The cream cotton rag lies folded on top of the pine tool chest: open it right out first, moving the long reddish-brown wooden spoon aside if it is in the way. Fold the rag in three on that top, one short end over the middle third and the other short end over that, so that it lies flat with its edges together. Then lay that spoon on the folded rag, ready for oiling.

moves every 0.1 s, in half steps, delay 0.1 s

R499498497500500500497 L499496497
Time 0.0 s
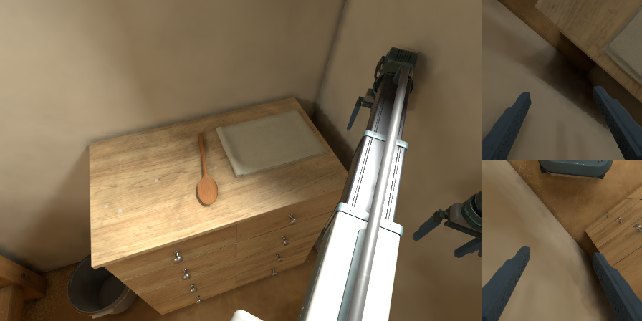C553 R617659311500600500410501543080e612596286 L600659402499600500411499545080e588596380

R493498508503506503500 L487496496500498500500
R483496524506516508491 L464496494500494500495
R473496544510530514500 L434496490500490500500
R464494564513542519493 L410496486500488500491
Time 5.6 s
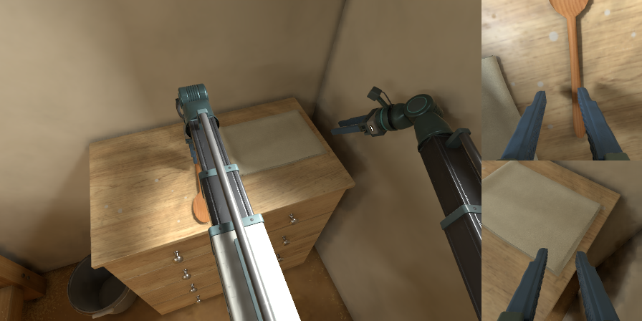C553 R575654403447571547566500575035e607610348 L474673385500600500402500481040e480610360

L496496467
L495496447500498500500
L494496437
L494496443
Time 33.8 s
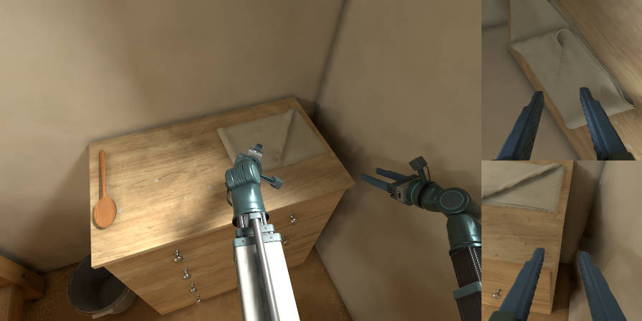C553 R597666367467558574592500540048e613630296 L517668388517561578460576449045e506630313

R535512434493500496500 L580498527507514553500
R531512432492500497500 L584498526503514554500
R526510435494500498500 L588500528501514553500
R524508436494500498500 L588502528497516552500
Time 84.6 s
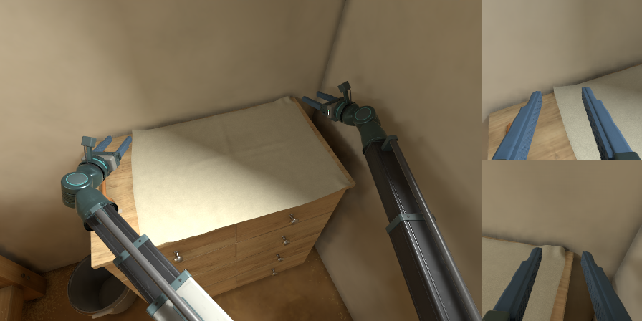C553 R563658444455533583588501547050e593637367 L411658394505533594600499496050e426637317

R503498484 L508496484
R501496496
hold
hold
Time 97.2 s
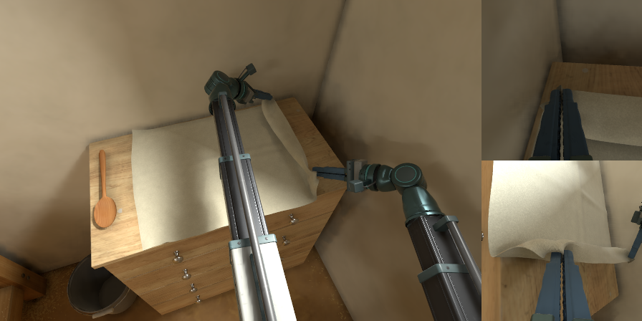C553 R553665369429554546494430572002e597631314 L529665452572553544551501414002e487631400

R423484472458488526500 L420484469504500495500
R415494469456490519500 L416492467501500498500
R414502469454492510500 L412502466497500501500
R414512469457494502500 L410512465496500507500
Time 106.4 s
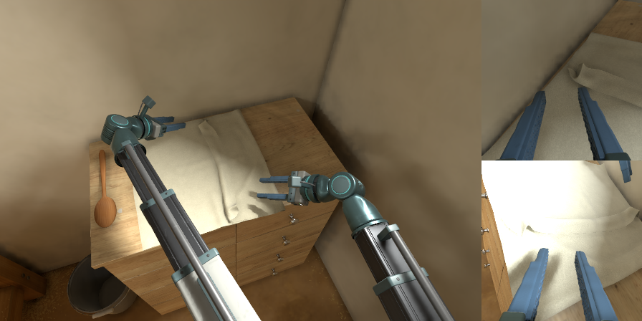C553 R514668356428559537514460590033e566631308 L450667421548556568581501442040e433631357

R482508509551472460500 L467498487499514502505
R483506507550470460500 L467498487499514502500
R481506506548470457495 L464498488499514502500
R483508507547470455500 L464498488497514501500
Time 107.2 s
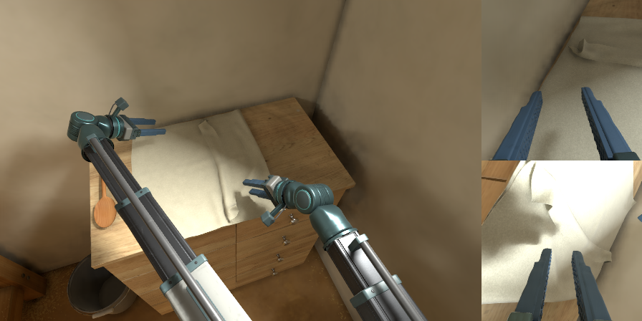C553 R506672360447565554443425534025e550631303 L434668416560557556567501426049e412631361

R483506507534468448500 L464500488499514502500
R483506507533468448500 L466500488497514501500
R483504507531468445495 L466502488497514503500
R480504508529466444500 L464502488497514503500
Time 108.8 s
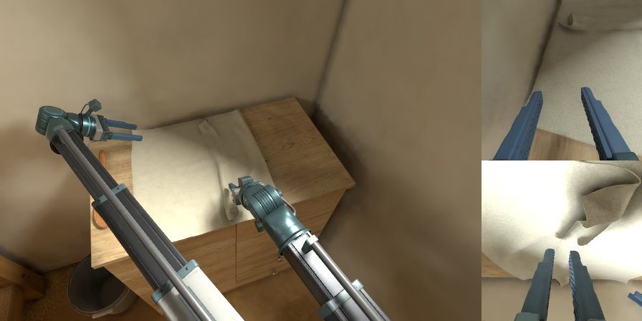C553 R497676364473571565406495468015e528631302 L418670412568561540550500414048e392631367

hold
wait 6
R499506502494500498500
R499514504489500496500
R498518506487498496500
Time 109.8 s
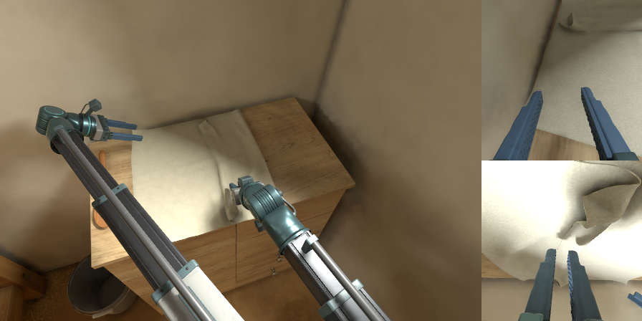C553 R497677364474572564406494467014e528631303 L418670412568561540550500414048e392631367

R499518504487498496500
R501514503487500496500
R500512500489500496500
R501508498492500497500
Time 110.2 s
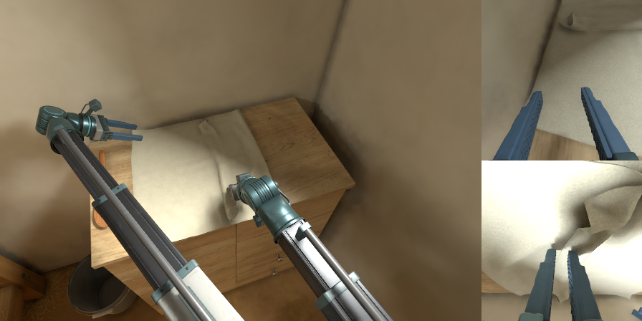C553 R496681365476579557406495467014e526631308 L418670412568561540550500414048e392631367

R501502498496500499500
R501500496498500499500
hold
R501498498
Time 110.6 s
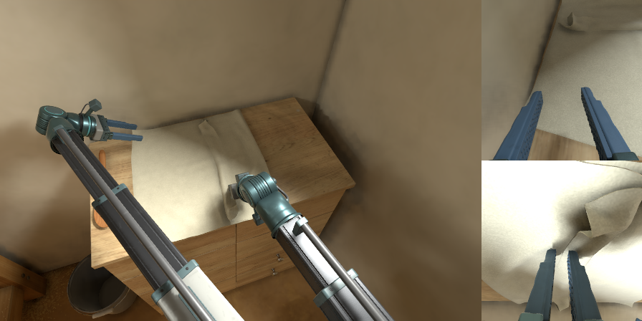C553 R496682365477581554406495468014e525631310 L418670412568561540550500414048e392631367

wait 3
R501498498498500499509
R497498497
R493498496501500498518
R489498494501500496500
R491498495501500496514
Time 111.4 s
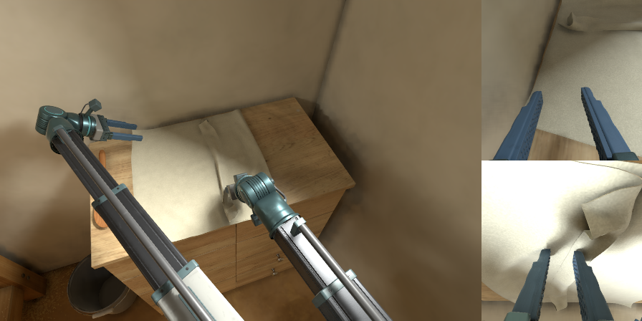C553 R495682365478581554406496467032e524631310 L418670412568561540550500414048e392631367

R491498495
R491498495499500497510
R489498494
R491498495498500499510
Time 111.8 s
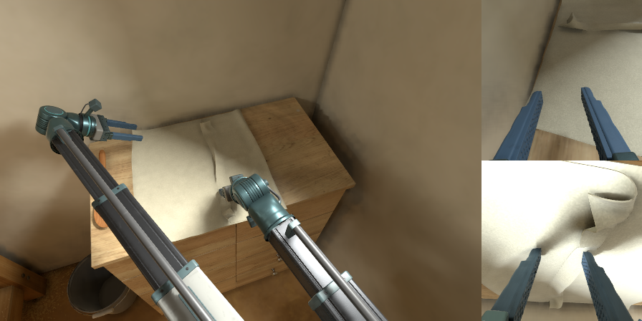C553 R493682364480581555406498467052e521631309 L418670412568561540550500414048e392631367

R487498494
R489498496500500500509
R489498496
R491498497500500500510
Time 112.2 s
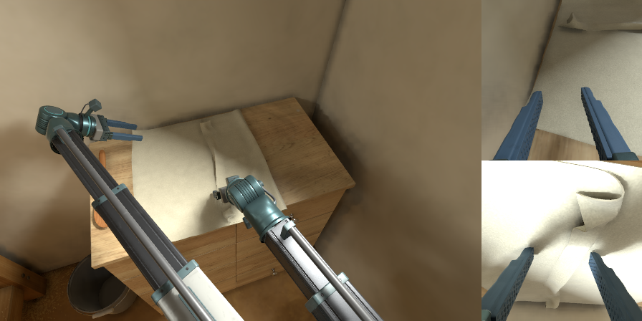C553 R491682363480581555406499467070e519631308 L418670412568561540550500414048e392631367

R489498494499500502500
R491498495499500504500
R493496496
R493496496499500504500
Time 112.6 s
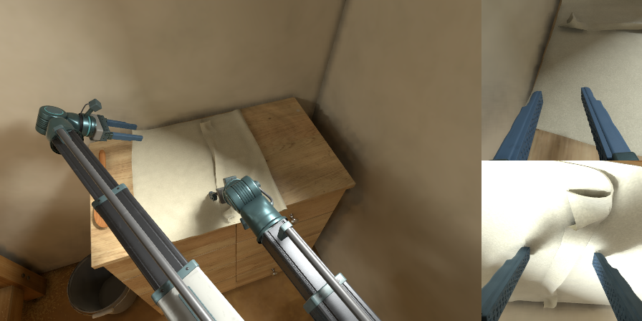C553 R489682363480581555406499467080e517631308 L418670412568561540550500414048e392631367

R489490494504500508500
R484482492507500511500
R478472490515502511500
R476466490520502509500
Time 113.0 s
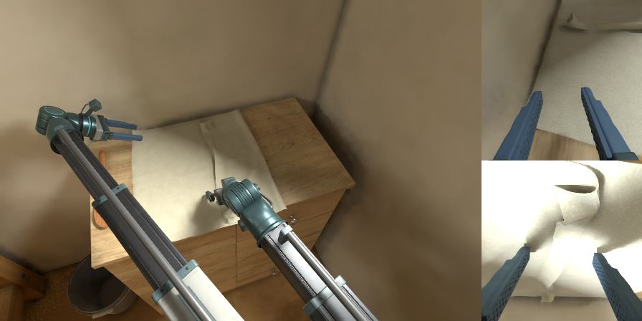C553 R486680362476578558406495467080e517631306 L418670412568561540550500414048e392631367

R480462489521500505500
R488464492523500501500
R495476496
R499488497
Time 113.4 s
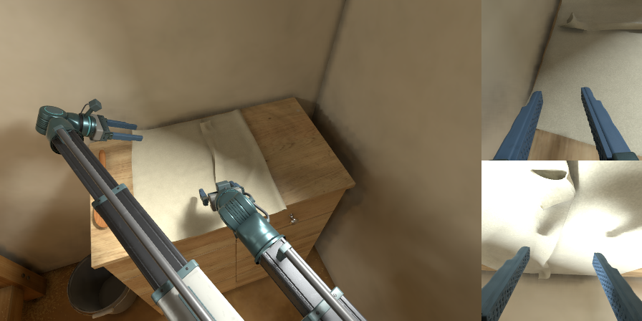C553 R483674360474568569406497467080e516631298 L418670412568561540550500414048e392631367

R500494500502500501500
hold
R502496501500500500494 L505494497
R506496513 L523494495500502500500
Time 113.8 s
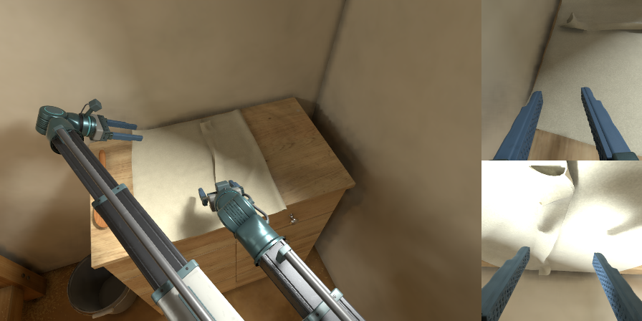C553 R482673360474567570406498467080e515631297 L418670412568561540550500414048e392631367

R512494527502500501481 L546496490500504500500
R516492548 L573496485499504502500
R519492561504500499483 L595496481501506503500
R521492568 L604498480501508503500
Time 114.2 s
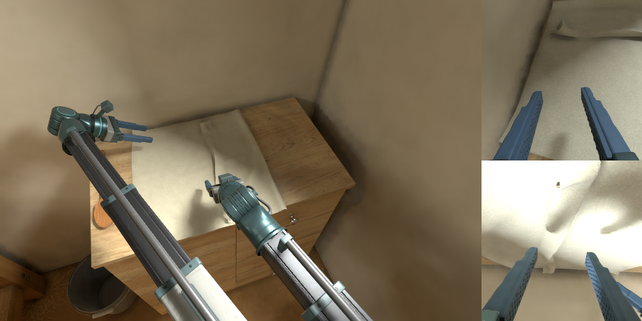C553 R485673368474566570406498467054e517631302 L430670410569561538548500412048e400631366

R524494567503500499488 L604498480499508502500
R522496567 L604498480497506501500
R522496567500500500487 L604500480499506502500
R522500567498500499500 L602502480499508504500
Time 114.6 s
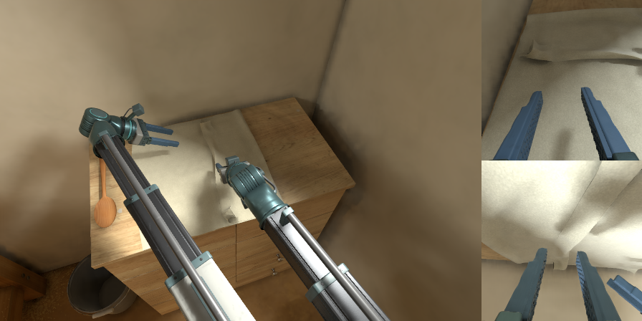C553 R489673383474566571406499467030e519631315 L451671406570563534544500410048e419631363

R524502567497500497488 L602504480498508506504
R522504567495500496500 L601506482496508505500
R521506564494500498496 L599508481496506507500
R516506552494500498500 L581506485497506508500
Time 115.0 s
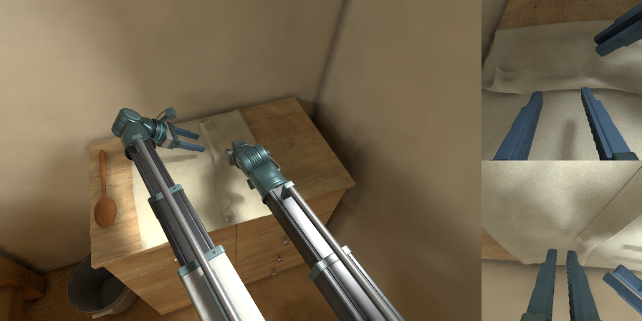C553 R493674398475568569406500467007e522631330 L473673402569566529538500408048e439631361

R512504538497500497500 L560504486498504506504
R507500517 L529500491499502502497
L510496495
R501496496500500500500
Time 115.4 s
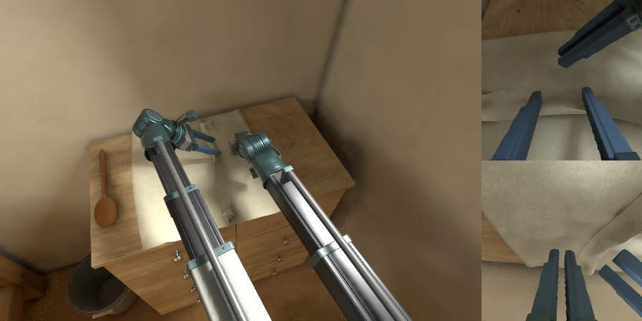C553 R495675405477570567406500467007e522631340 L483675400568569527536500407049e452631360

R501496498
hold
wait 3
R508506501494502498500 L506506500497500508500
R514516503487500496500 L512518502496500513500
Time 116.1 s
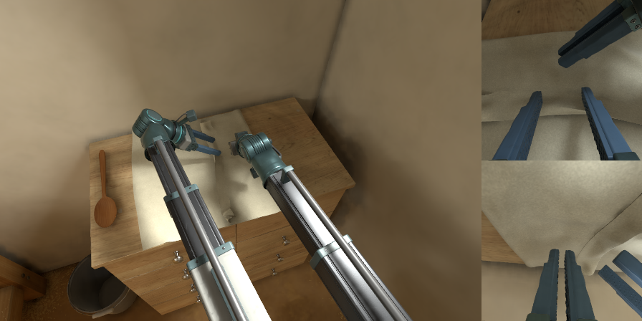C553 R495676405477570567406500467007e523631340 L483675400567569526536500407049e452631360

R517522506483500494500 L516522503494500517500
R514520503485500495500 L514522503492500516500
R508516501487500496500 L508516501493500515500
R503512499488500498500 L503512499496500511500
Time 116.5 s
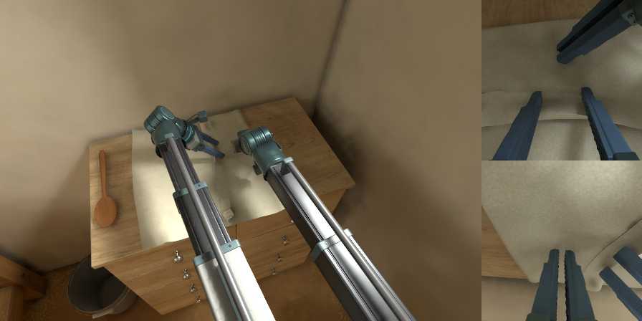C553 R498681406480578559406500467007e523631346 L486680401559577523536500407049e458631363

R501508498491500497500 L501506498497500508500
R501504496494500498500 L503502499498500506500
R501500496498500499497
L501498498
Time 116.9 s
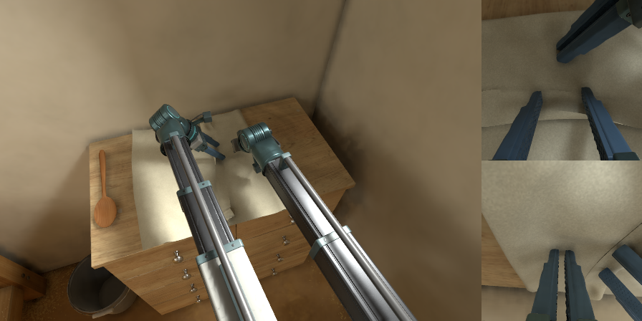C553 R498682406481582555406500467007e522631349 L486682401555581521536500407049e461631364

hold
R501498498498500499507
hold
hold
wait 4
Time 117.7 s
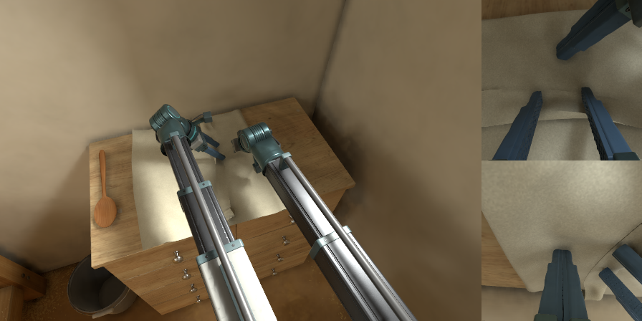C553 R498683406481582555406500467000e522631349 L486682401555581521536500407049e461631364

hold
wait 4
L501498498
L501500498499500502500
hold
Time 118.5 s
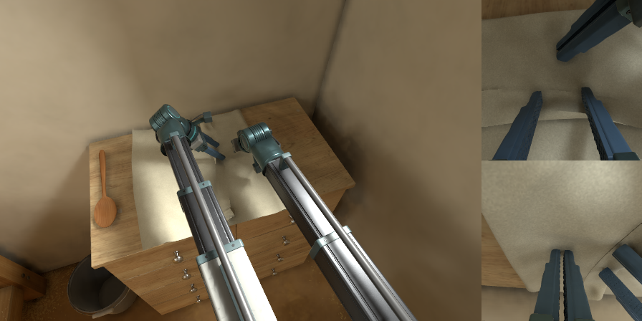C553 R498683406481582555406500467004e522631349 L486682401555581521536500407049e461631364

hold
hold
L495498496
L487498494
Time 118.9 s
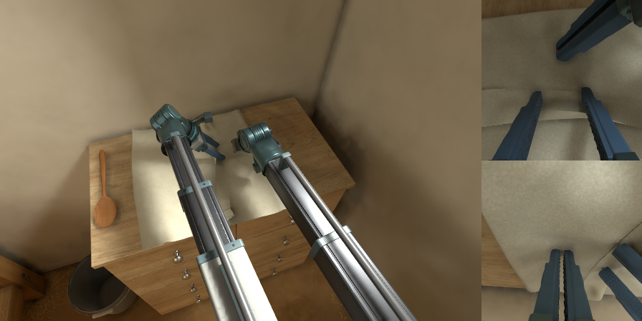C553 R498683406481582554406500467004e522631349 L486682401554581521536500407049e461631364

L478498490
L470498488
L467500487
L467500487
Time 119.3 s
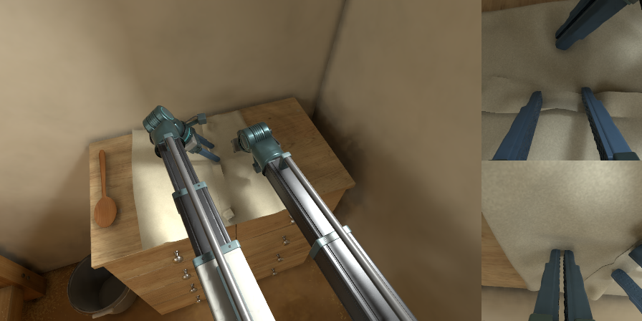C553 R498683406481582554406500467004e522631349 L481682399554581521536500407049e457631363

R503498499 L464498488
L464498488
L465500486
L467500487
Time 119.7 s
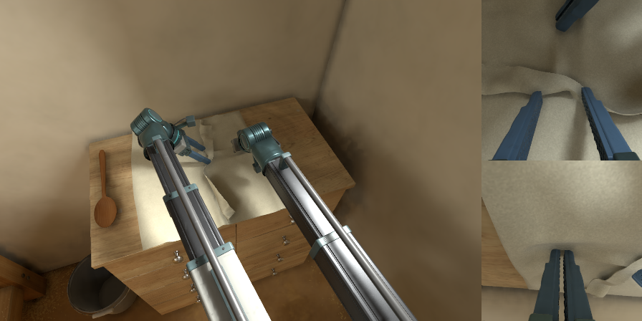C553 R498683406481582554406500467004e522631349 L473682397554581521536500407049e451631361

L467498487
L465498486
L467498487
L468498487
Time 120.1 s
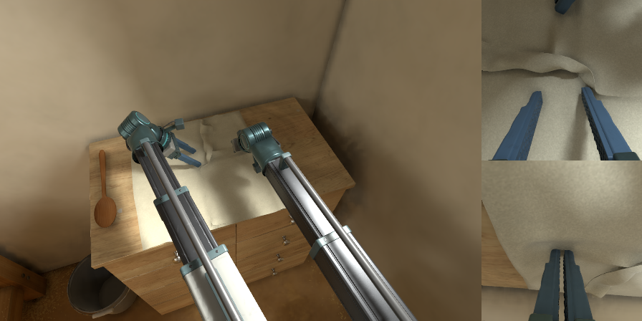C553 R498683406481582554406500467004e522631349 L466682394554581521536500407049e444631359

L470498488
L474498489
L476490490503500497500
L474482489506500489500
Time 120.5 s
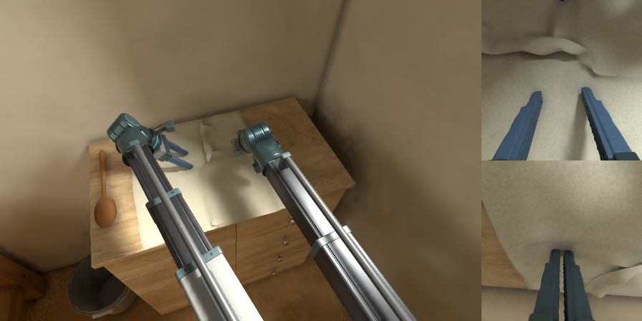C553 R498683406481582554406500467004e522631349 L460682392554581521536500407049e439631357

L472470488506500481500
L473464491508500477500
L485472493507500485500
L495486496
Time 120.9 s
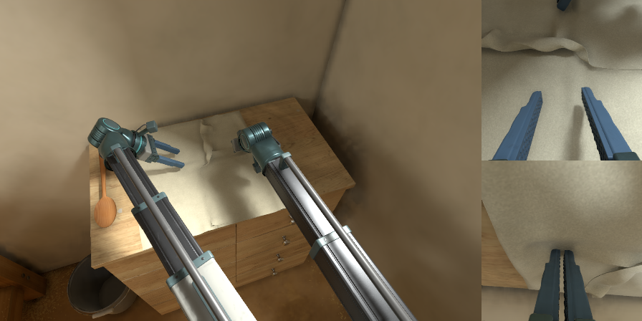C553 R498683406481582554406500467004e523631349 L454677390564572525536500407049e429631354

L503494499501500498500
hold
R503498499500500500508 L503496503500500500496
R499488497508500503500 L509494516501500498500
R495476503515500505500 L520490534501500496489
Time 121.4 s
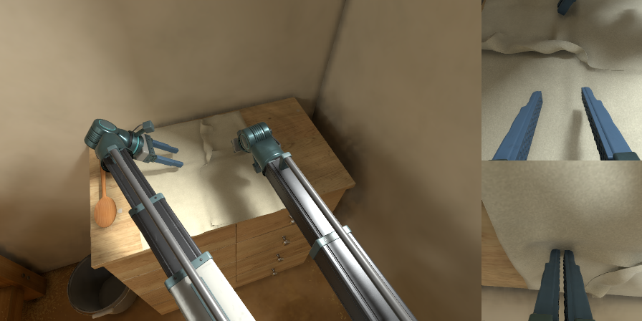C553 R498682406481582554406500467004e523631349 L454676390565571526536500407049e427631353

R488470523517500506500 L534484556503500492500
R483474549515500505500 L544482570503500492495
R477486568508500503500 L550486578504500495500
R476498572500500500500 L552490577503500497497
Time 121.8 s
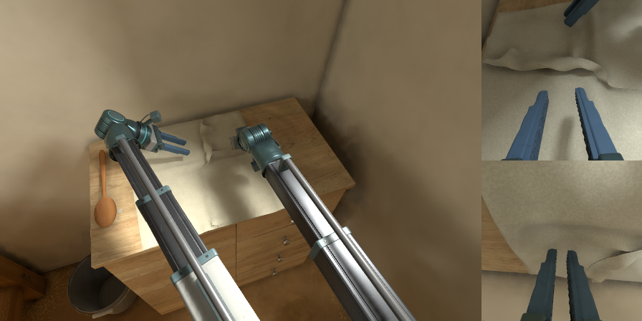C553 R496678411478575563406500467012e522631349 L460674401568568526536500407033e431631363

R480510559492500497500 L556494572501500498500
R488516540487500496500 L557496568500500500500
R496514518487500496500 L550498553499500502500
R499508504489500496500 L538496536
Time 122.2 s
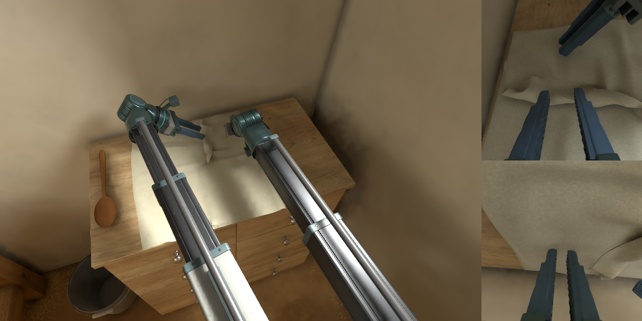C553 R491681424479578559406500467012e517631364 L471674417569567526536500407030e439631377

R501504496492500497500 L520494517
R501500496494500498500 L507494504
hold
hold
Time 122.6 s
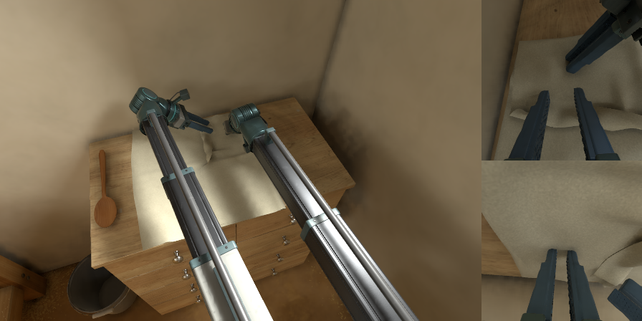C553 R491683425481582555406500467012e515631368 L476674422568568526536500407030e444631382

hold
L500504500499500504500
L501512503497500509500
L502518507496500513500
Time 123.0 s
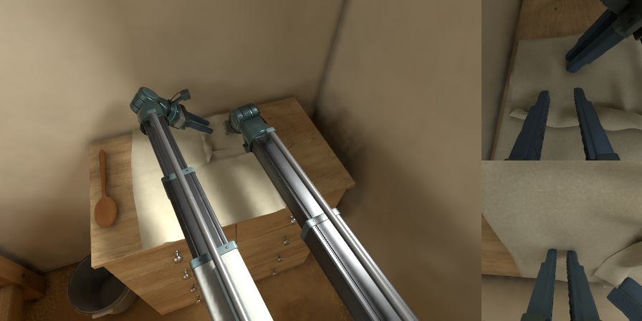C553 R491683425481582555406500467012e515631368 L477675422567570526536500407030e444631383

L502522507494500517500
L502520507495500515500
L503514505496500511500
L501512503496500511500
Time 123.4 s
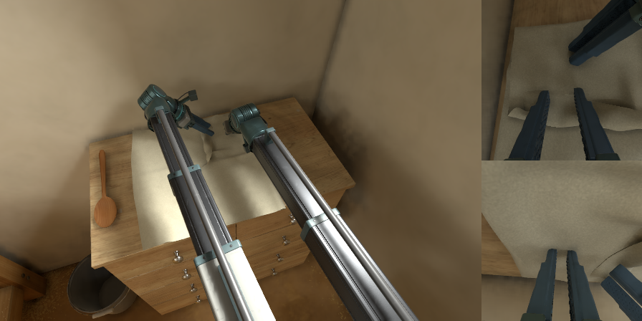C553 R491683425481581555406500467012e515631368 L477680424559577523536500407030e448631386

L500510500497500509500
L501506498497500508500
L499504497
L495500496499500502500
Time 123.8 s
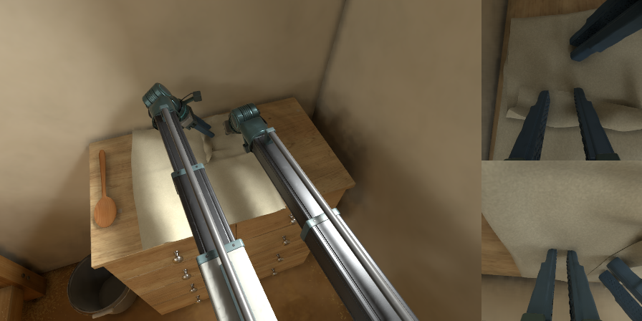C553 R491683425481581555406500467012e515631368 L477682424555581521536501407030e451631387

L487498494
L478498490
L470498488
L467498487
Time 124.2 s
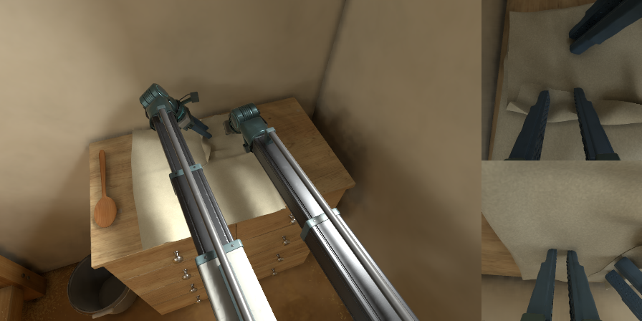C553 R491683425481582555406500467012e515631368 L474682423554581521536500407030e449631386

L464498488
L462498487
L463498485
L465498486499500502497
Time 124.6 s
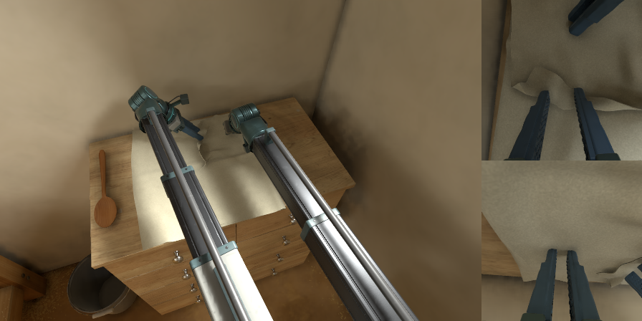C553 R491683425481581555406500467012e515631368 L466682421554581521536500407031e443631384

L465498486499500502509
L465498486499500502490
L467498487500500500515
L468496487
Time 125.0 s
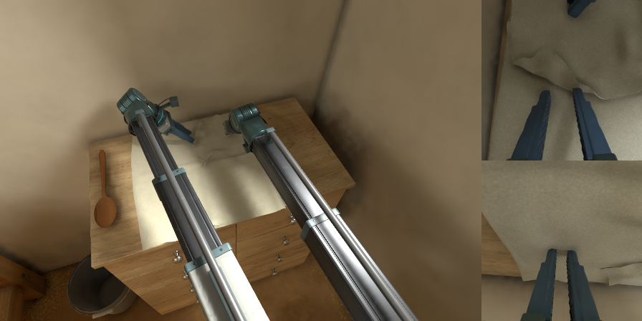C553 R491683425481581555406500467012e515631368 L459683418554581521536500407028e437631382

L470496488
L474496489500500500507
L478496490
L476490490501500496500
